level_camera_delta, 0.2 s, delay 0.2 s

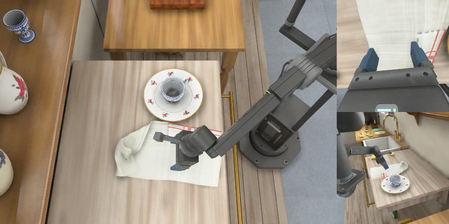R 6 989 282, -39 92 0, 1 0 100, 79. Camera 1039, -2 92 40, 100 2 0

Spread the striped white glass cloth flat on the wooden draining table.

R508508498500501495500
